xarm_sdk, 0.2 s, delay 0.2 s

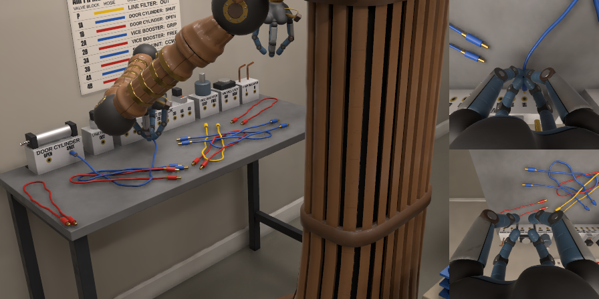R 570 -368 274, 11 1 -99, 70 71 8, 33, tips 0 -26 178, 26 0 179, 0 26 179, -26 0 179. L 695 114 51, 8 0 -100, -70 71 -6, 0, tips 0 10 179, 13 -2 179, 3 -10 173, -10 2 174. Base. Camera -835 1109 766, 69 -60 -40, -67 -74 -4
right.set_servo_cartesian([570.1, -367.8, 274.1, 175.4, 4.2, 135.1])
right.set_gripper_position(144)
right.move_thumb(0.0, -26.4, 178.4)
right.move_index(26.2, -0.1, 178.6)
right.move_middle(0.0, 26.2, 178.6)
right.move_ring(-26.3, -0.1, 178.6)
left.set_servo_cartesian([694.7, 113.5, 50.5, -176.7, 3.4, -134.9])
left.set_gripper_position(1)
left.move_thumb(0.0, 10.3, 178.6)
left.move_index(13.2, -1.7, 179.3)
left.move_middle(3.0, -9.6, 173.4)
left.move_ring(-10.0, 1.8, 173.5)
base.move(0.0, 0.0, 0.0)

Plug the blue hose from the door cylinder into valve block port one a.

right.set_servo_cartesian([569.7, -367.6, 274.2, 175.4, 4.2, 135.1])
right.set_gripper_position(145)
right.move_thumb(0.0, -26.5, 178.4)
right.move_index(26.5, -0.1, 178.7)
right.move_middle(0.0, 26.5, 178.7)
right.move_ring(-26.5, -0.1, 178.7)
left.set_servo_cartesian([710.7, 113.8, 46.8, -178.0, 2.1, -134.6])
left.set_gripper_position(0)
left.move_thumb(0.0, -11.8, 163.7)
left.move_index(-21.8, 0.2, 155.4)
left.move_middle(0.1, 10.4, 159.4)
left.move_ring(10.0, -0.3, 159.5)
base.move(0.1, 0.0, 0.0)
